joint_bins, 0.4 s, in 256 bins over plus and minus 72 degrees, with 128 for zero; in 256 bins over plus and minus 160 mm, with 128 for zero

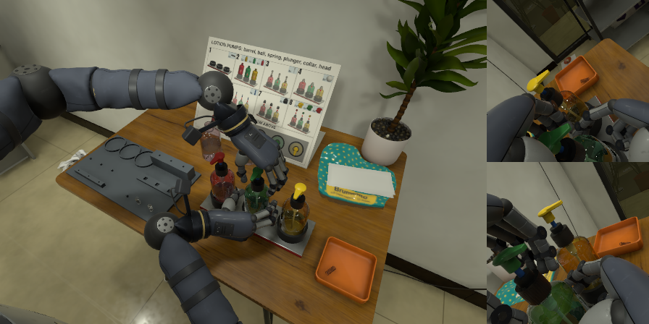R joints 14 -1 -55 100 -68 -109 153, 493 -79 82, 93 -14 -34, -14 -99 0, 69, tips 15 5 124, 24 89 126, 7 88 125, -10 40 66, -21 39 60. L joints 86 17 -91 84 108 -57 -38, 498 -78 137, 0 0 -100, 14 99 0, 52, tips 15 -14 125, 21 -80 125, 4 -80 125, -13 -81 122, -27 -82 109. Torso joints 621. Base. Camera 136 -197 604, 64 27 -72, 37 -93 -1

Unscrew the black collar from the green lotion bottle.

128 128 128 128 128 128 128 111 129 139 127 128 123 128 128 122 127 128 128 128 128 128 128 128 128 128 128 128 128 128 137 128 128 128 128 128 128 128 128 128 128 128 128 128 128 128 128 128 128 128
